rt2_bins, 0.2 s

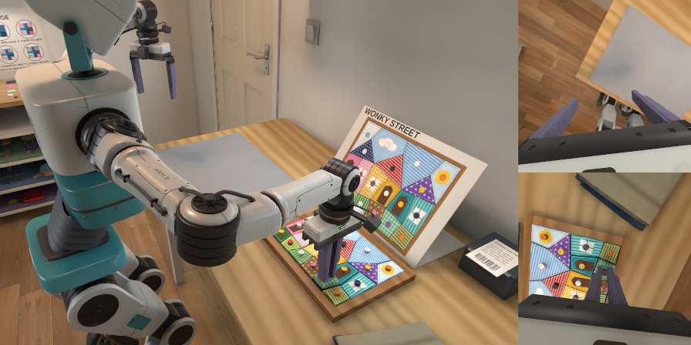R 375 -526 828, 0 0 -100, -100 4 0, 13. L 332 280 1045, 0 0 -100, 50 -87 0, 128. Base. Camera -94 -908 1451, 50 69 -52, 81 -59 0

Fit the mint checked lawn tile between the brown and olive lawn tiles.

0 128 128 128 128 128 128 255 128 128 128 128 128 128 0 128 128 128
